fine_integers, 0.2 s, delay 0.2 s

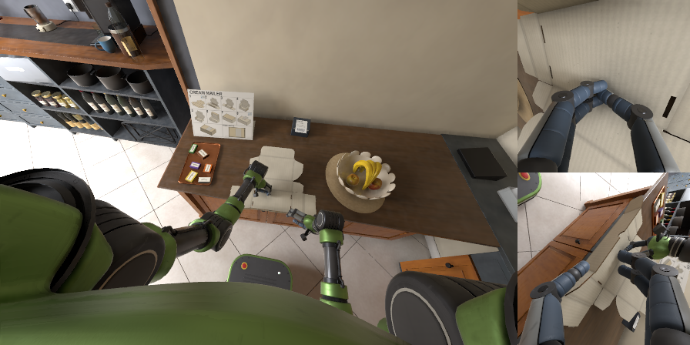R 369 -106 100, 33 66 -67, 29 61 74, 40, tips 0 -29 146, 12 28 146, -12 28 147. L 518 39 15, 0 -50 -86, 1 86 -50, 0, tips 0 -2 142, 12 -4 145, -12 -4 146. Base. Camera 96 12 939, 51 9 -86, 18 -98 0
36943,-10604,10028,6060,26381,11641,4013,0,-2949,14565,1152,2765,14648,-1152,2781,14654,51834,3903,1497,73,30293,-8205,0,0,-179,14239,1152,-389,14516,-1152,-429,14556,0,0,0

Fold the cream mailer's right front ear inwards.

36755,-13586,6784,1396,28642,11834,4000,0,-2970,14545,1152,2824,14610,-1152,2802,14619,51682,3847,662,39,30363,-8104,0,0,-81,14299,1152,-117,14426,-1152,-150,14526,-10,10,2
